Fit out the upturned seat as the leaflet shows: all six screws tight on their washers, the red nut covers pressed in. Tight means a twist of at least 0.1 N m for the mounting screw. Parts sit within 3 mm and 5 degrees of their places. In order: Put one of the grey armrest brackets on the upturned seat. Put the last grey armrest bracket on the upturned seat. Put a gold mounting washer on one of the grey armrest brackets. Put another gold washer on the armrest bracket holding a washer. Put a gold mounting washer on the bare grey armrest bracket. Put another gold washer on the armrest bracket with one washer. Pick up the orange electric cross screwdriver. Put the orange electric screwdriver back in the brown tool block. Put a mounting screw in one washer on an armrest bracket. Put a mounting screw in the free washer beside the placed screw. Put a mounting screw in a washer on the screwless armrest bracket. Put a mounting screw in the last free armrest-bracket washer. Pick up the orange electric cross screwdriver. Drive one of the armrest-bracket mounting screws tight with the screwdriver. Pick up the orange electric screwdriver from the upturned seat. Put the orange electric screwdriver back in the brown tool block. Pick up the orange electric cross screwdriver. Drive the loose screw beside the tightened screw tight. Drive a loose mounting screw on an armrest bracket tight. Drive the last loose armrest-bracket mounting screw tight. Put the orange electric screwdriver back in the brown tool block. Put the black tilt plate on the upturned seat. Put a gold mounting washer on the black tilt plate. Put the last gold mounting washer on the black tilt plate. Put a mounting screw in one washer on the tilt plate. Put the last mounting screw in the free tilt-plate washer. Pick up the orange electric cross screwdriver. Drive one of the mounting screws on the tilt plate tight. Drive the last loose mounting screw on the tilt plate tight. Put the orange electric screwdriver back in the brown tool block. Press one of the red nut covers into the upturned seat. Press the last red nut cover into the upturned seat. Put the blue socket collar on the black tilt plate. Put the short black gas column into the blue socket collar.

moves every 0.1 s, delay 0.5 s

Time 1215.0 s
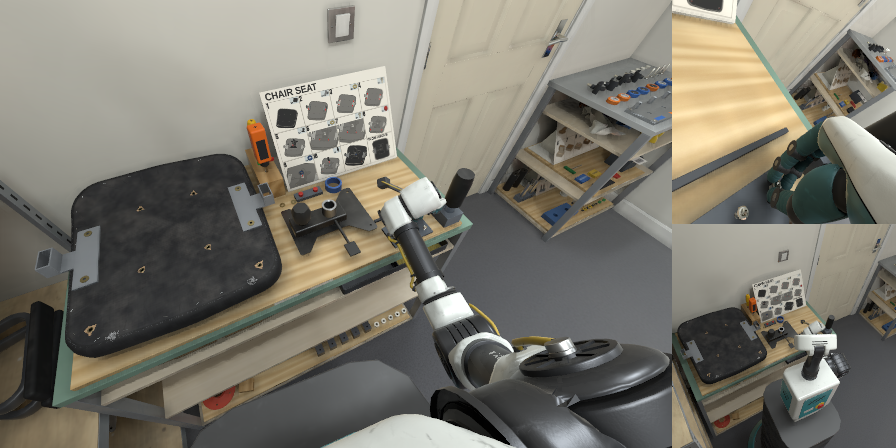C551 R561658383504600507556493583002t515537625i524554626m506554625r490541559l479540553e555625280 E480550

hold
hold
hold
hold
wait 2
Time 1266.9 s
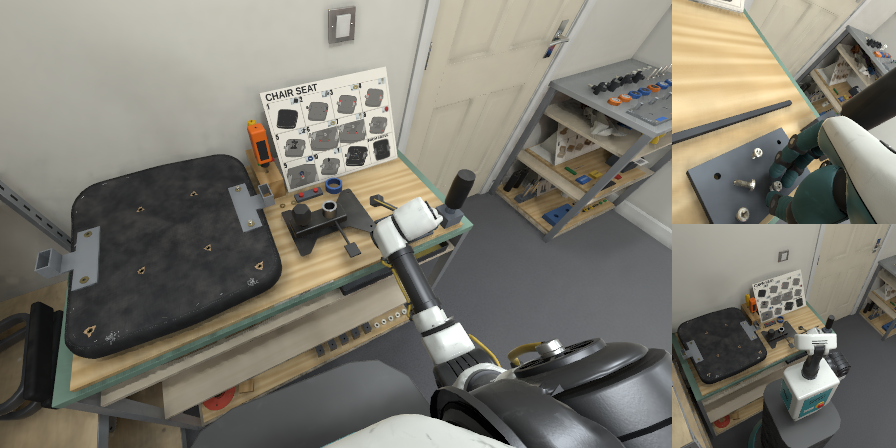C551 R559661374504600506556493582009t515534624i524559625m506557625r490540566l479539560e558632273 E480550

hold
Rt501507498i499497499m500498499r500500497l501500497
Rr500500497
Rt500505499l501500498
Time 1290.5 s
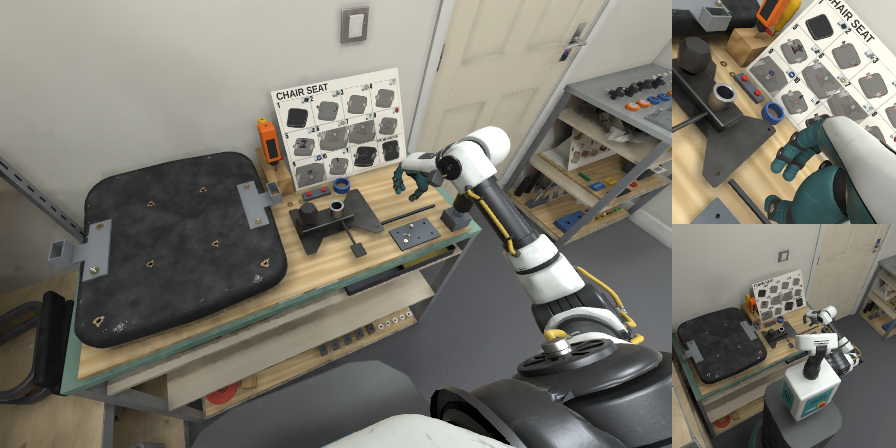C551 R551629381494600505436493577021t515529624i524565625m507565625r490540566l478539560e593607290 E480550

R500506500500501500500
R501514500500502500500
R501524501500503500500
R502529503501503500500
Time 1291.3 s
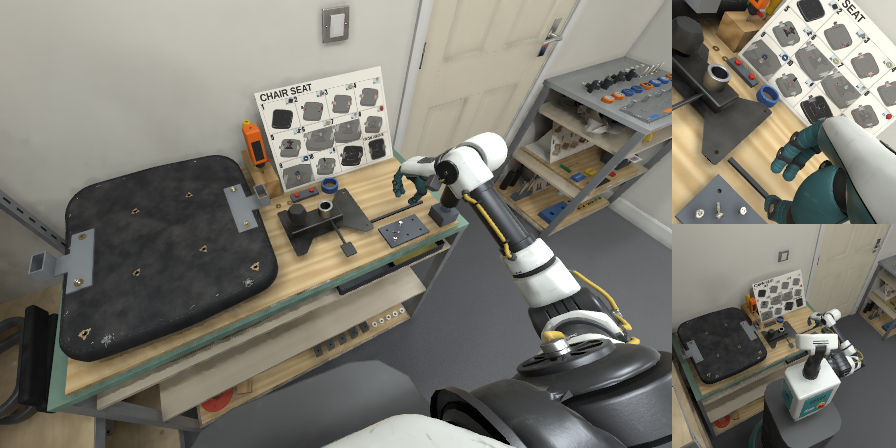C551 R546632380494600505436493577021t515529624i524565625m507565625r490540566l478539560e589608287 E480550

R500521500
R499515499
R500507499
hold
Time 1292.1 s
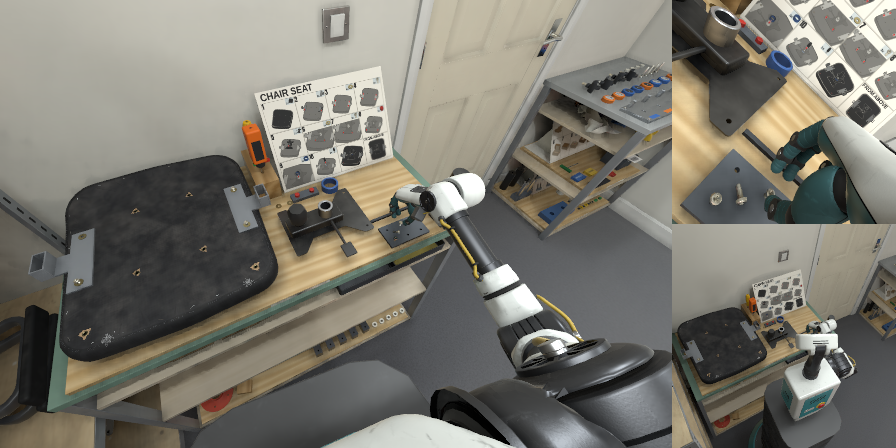C551 R547656382495600505441493580021t515529624i524565625m507565625r490540566l478539560e580618282 E480550

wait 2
R501500500
R502502500
R502504500
R502505500
R501506500
R499505500
R499503499
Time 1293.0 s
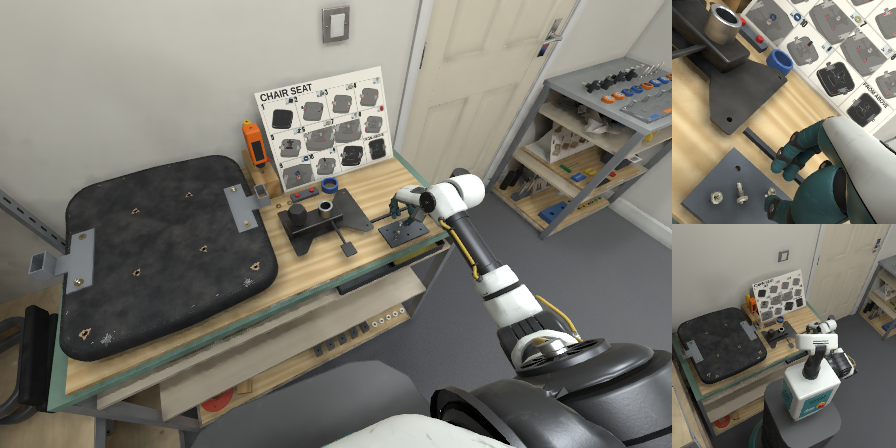C551 R547656382495600506441493580021t515529624i524565625m507565625r490540566l478539560e580618282 E480550

R499501499
hold
hold
hold
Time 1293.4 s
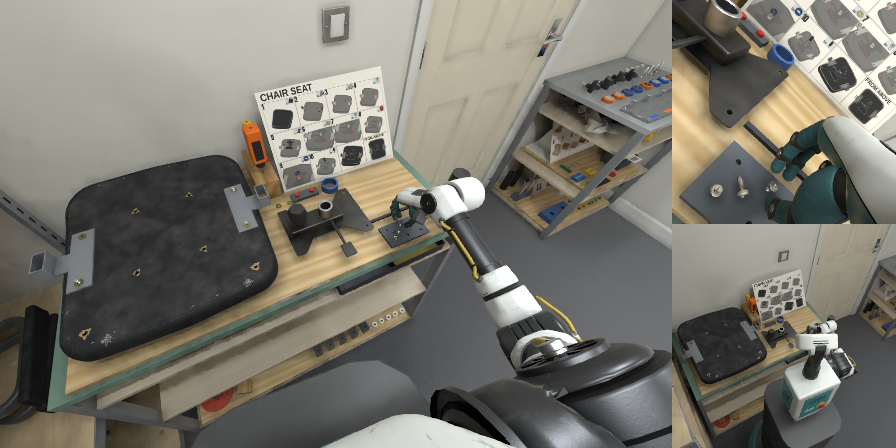C551 R548659383495600506441493580021t515529624i524565625m507565625r490540566l478539560e579618282 E480550

Rt500505500i500495500m500496500
hold
Ri500495500m500496500
Rt500504500i500494500m500495500
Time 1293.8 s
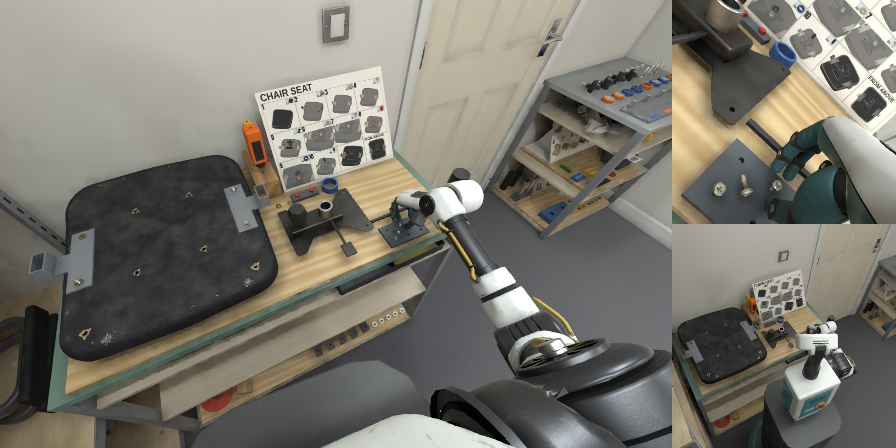C551 R548660383495600506441493580021t515529624i524565625m507565625r490540566l478539560e578618282 E480550

Rt500504500i500495500
Rt500504500i500494500m500495500
Rt500504500i500494500m500495500
Rt500499500m500498500
Rt500504499i499498499m499499499r500500499
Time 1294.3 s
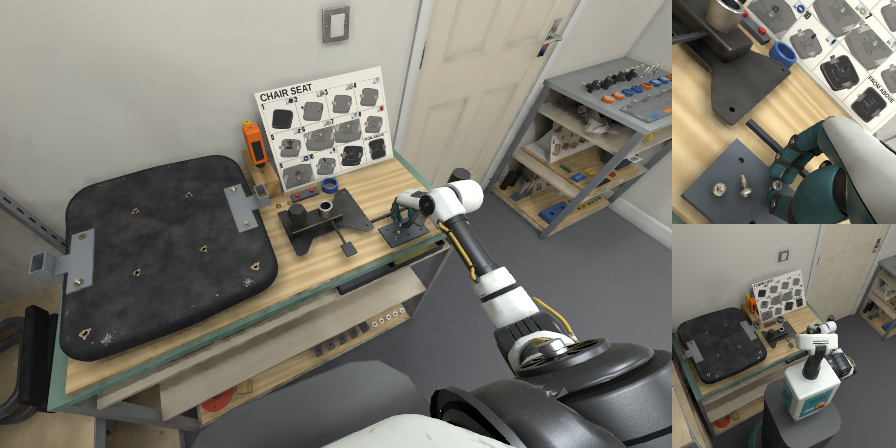C551 R548660383495600506441492580011t515534624i524560626m507561625r490540566l478539560e578618282 E480550

Rt501507497r500500497l501500497
Rt501509498i499499499m500497499
Rt501506498m500497499r500500497
Rt500503500i499497499m500496499r500500497l500501498
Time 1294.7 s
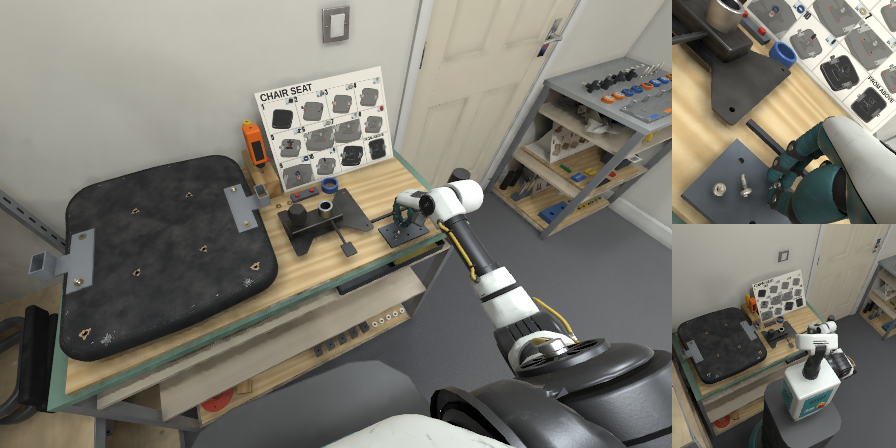C551 R548660383495600506441492580003t515536625i524554626m507556626r490540566l478539560e578618282 E480550

Rm500497499r500500498
Rt500501500i500499500m500499500r500500501l500500501
Rt500500499i500502500m500502500l500499501
Rt500498499i500504500m500504500
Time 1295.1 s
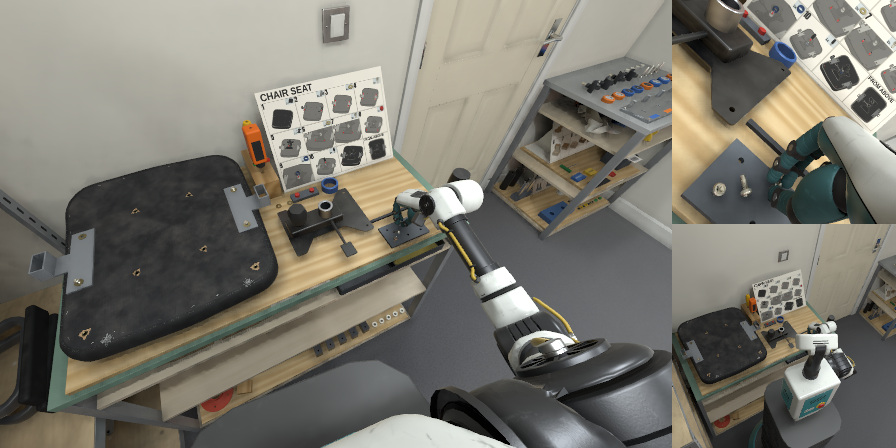C551 R548660383495600506441492580001t516539624i524554626m506557625r490540564l479539557e578618282 E480550

Rt500496499i500507500m500506499
Rt500496500i500505500m500504500
Rt500498500i500505500m500502500r500500501l501500501
Rt500499501r500500502l501500502
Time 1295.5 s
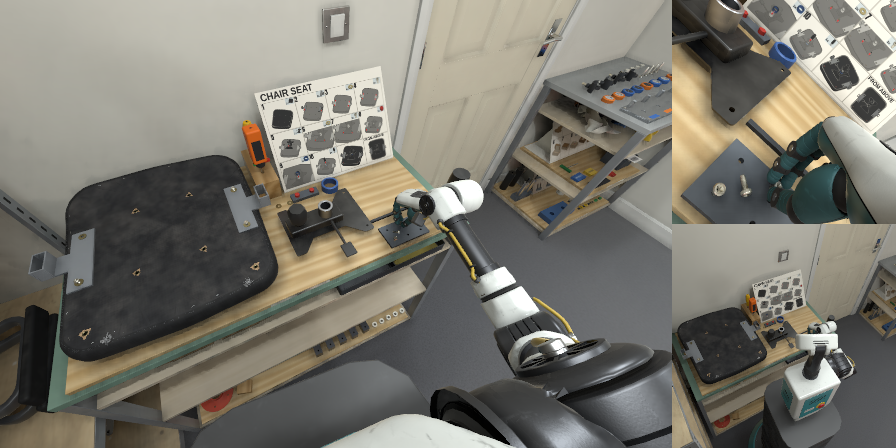C551 R548660383495600506441492580002t516537625i524553626m506556626r490540563l479540556e578618282 E480550

hold
R499499499t500499500l500500502
R499500499
R500501499
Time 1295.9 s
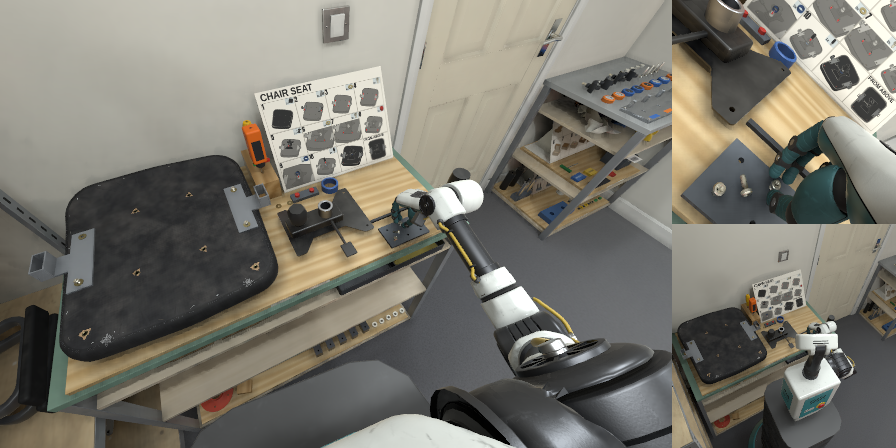C551 R548660383495600506441493580011t515534624i524559626m506562625r490540563l478539557e578618282 E480550

R500500500i500499500r500501501
hold
hold
R499499499
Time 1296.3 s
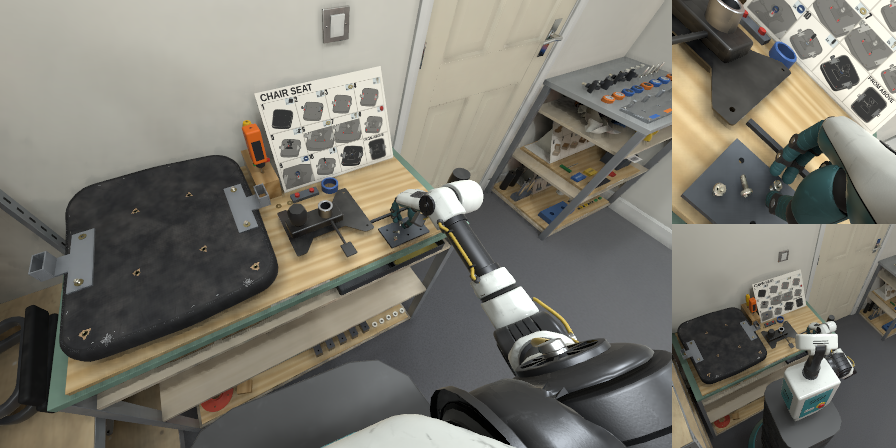C551 R548660383495600506441492580013t515533624i524562626m506562625r490540565l479539559e578619282 E480550

hold
Rt499500501
hold
hold
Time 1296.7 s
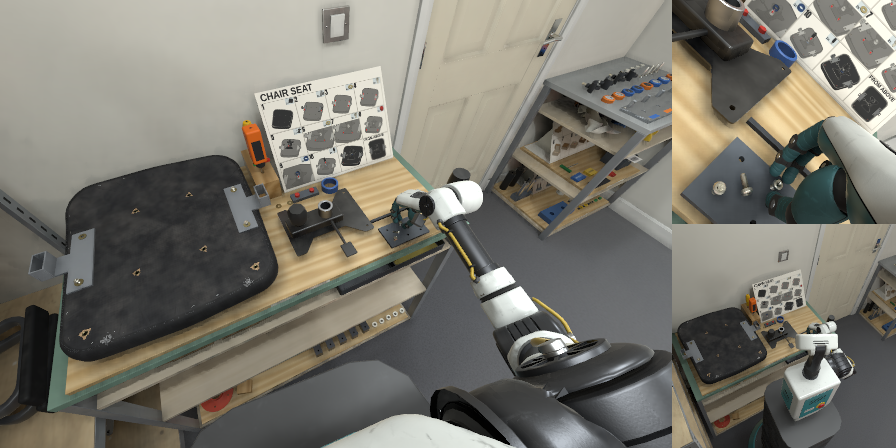C551 R548661383495600506441492580013t515533624i524561626m506562625r490540566l479539560e578619282 E480550

R499500499
hold
hold
Rt500506500i500494500m500495500
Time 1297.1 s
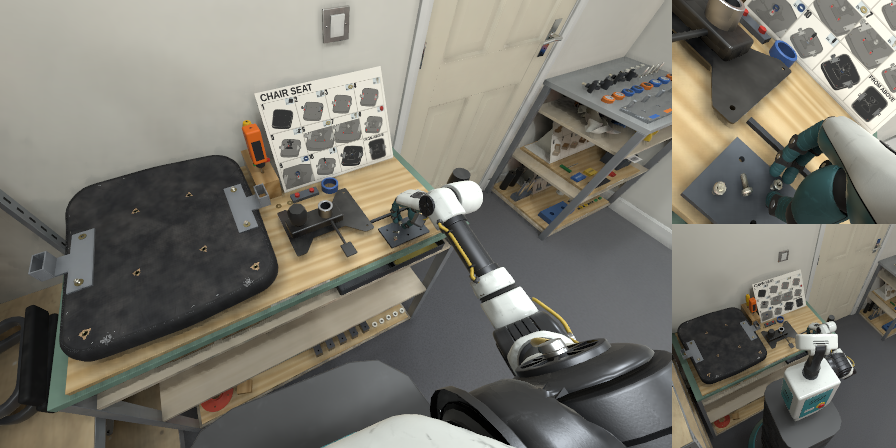C551 R548661383495600506441492580013t515533624i524561626m506562625r490541566l479539560e578619282 E480550

hold
Rt500507500i500494500m500495500
Rt500508499i500494500m500495500
Rt500503499m500495500
Rt501508498i499497499m500498499r500500499
Rt501510497i499497498m500498498r500500497l500500497
Ri499498498l501500497
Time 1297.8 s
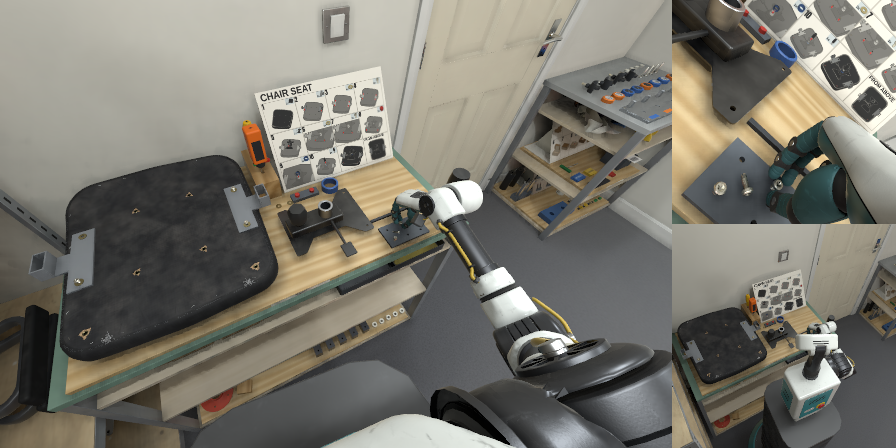C551 R548660383495600506441493580007t515535625i524557626m506558625r490541566l479539560e578619282 E480550

Rr500500497
Rt501508497r500500497l501501498
hold
R499499500
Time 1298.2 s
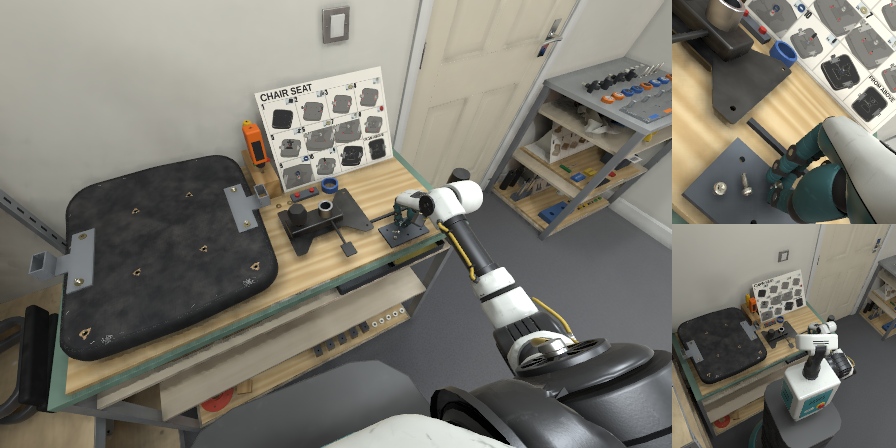C551 R548660383495600506441493580002t515537625i524553626m506555626r490541566l479539560e578619282 E480550

R499497500r500501498l500500498
R500496500
R500495500
R500494499
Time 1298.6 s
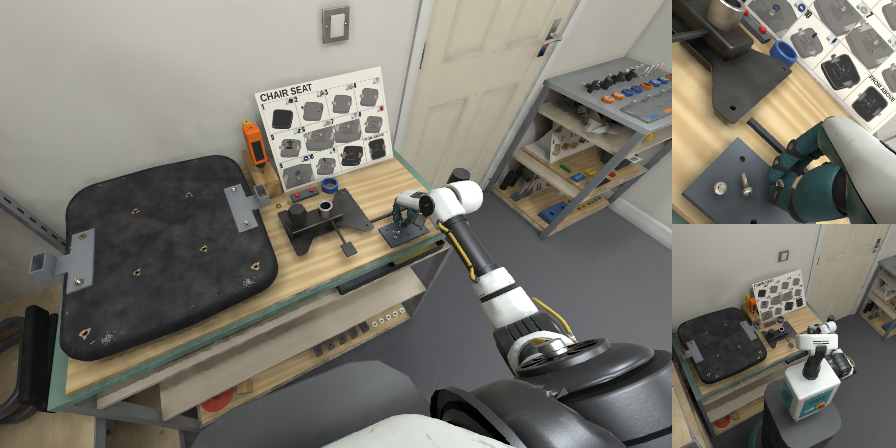C551 R548661383495600506441493580001t515539625i524554626m506557626r490540563l479539556e578619282 E480550

R499493499
R499492498
R500491499t500506498r499501499l500501500
R500489499
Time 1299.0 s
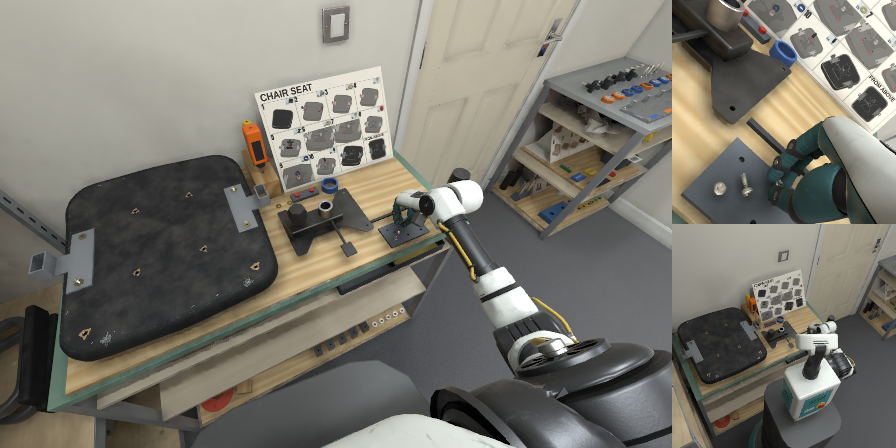C551 R548660383495600505441493580001t515539624i524554626m506557626r490541560l479540554e578618282 E480550

R500486498
R499485498
R499490498
R499495499
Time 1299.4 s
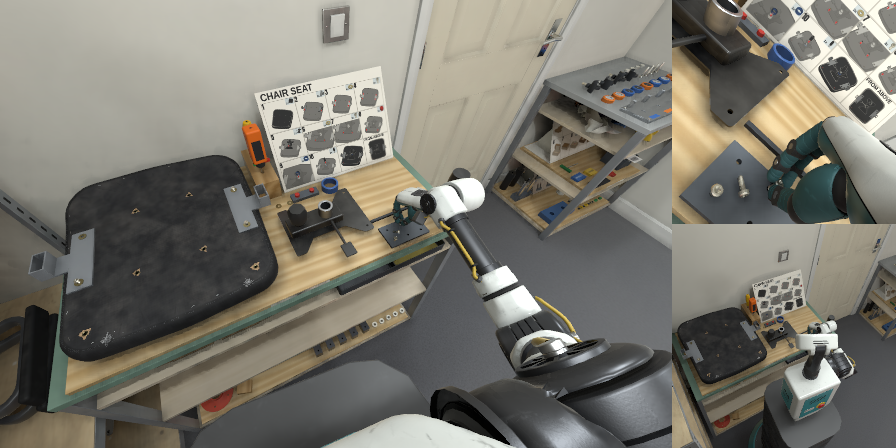C551 R548658383495600506441492580001t515539624i524554626m506557626r490541560l479540554e579618282 E480550

hold
hold
R495491499500498500500
R490482498500495500500
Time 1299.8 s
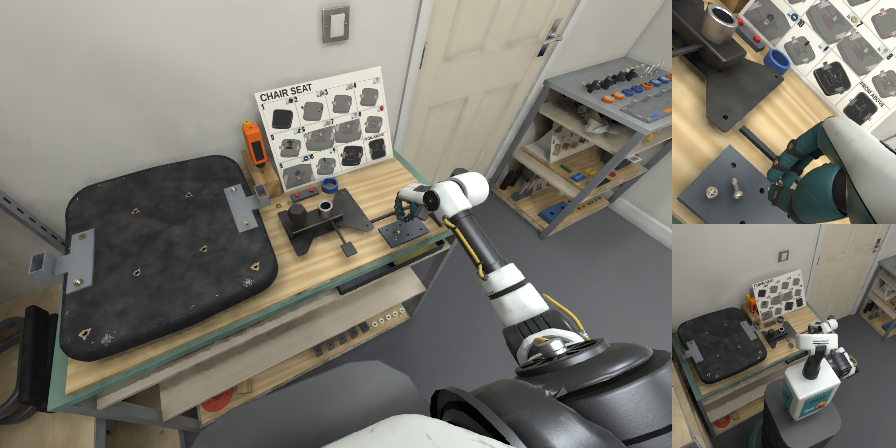C551 R549654382495600506441493580001t515539624i524554626m506557626r490542559l478541554e582616282 E480550

R485472498500493500500
R480467499500491500500t500505499i499496499m500496498
R474466506500490500500
R470471513500490500500
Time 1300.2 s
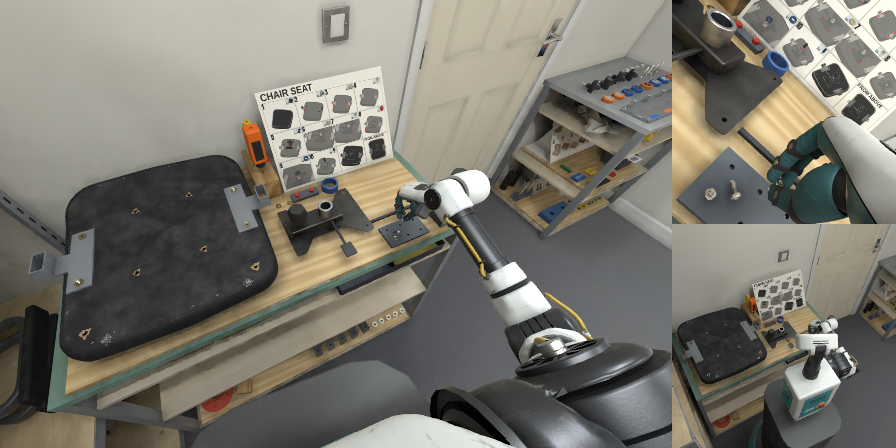C551 R549653382495600506441493580001t515539624i524554626m506557626r490542559l478541554e582616282 E480550

R467476520500490500500
R466480523500490500500
R465483525500491500500
R466485524500492500500
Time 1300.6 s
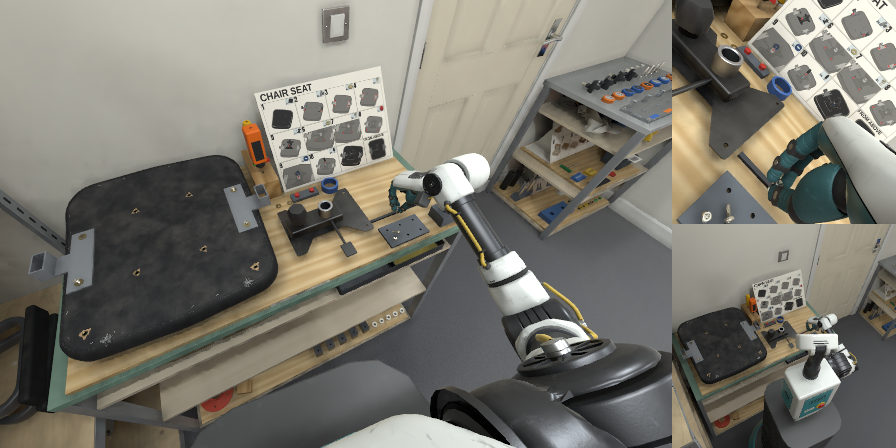C551 R542642382494600505433492574001t515539625i524554626m507557625r490542559l478541554e581615286 E480550

R469486521500492499500
R473487519501493499500
R479490515501495500500
R486493509501497500500
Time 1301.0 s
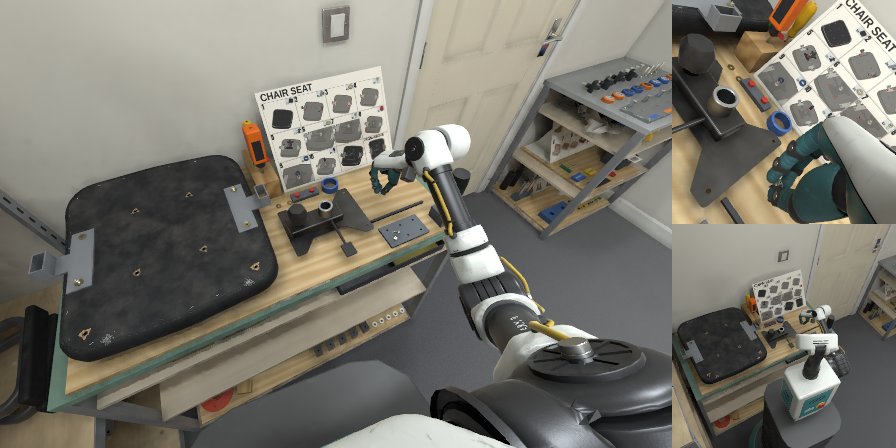C551 R529633390494600504423492563001t515538625i524553626m507556625r490542559l478541554e566614299 E480550

R492495504
hold
hold
hold
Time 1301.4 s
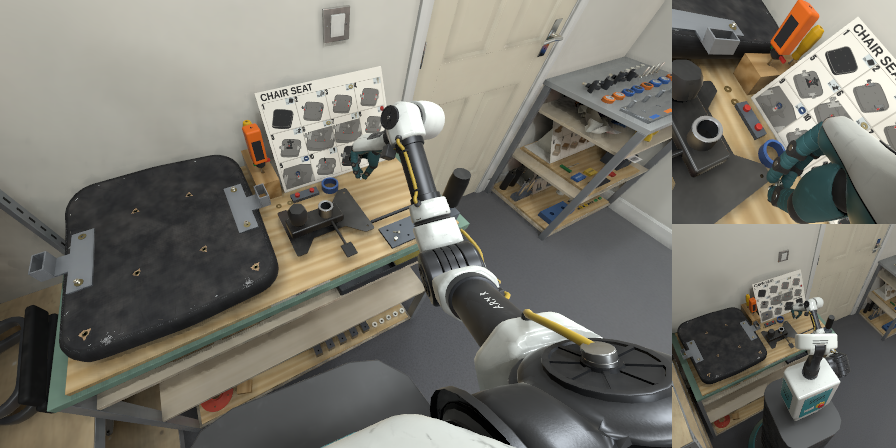C551 R516626396494600503417493555001t515538625i524553626m507556625r490542559l478541554e548607307 E480550

hold
hold
B500502508
B500504522
B500507537
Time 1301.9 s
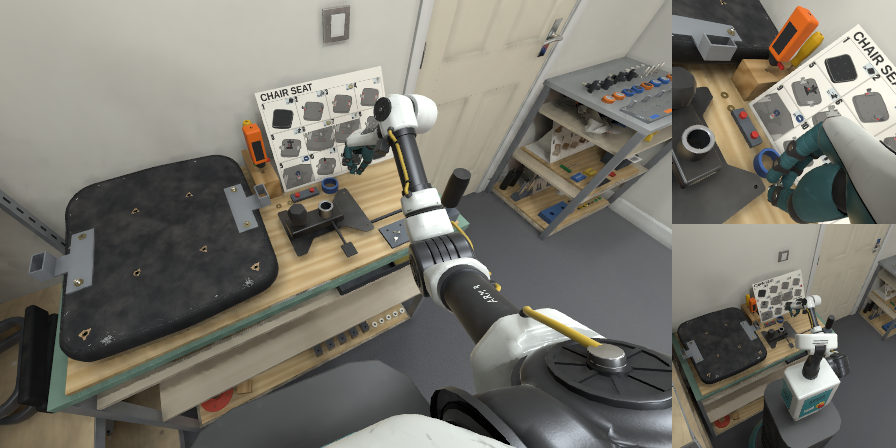C551 R514625398494600504416493553001t515538625i524553626m507556625r490542559l478541554e544604309 E480550

B501510551
B501512562
B501513567
B500514570
B500513568
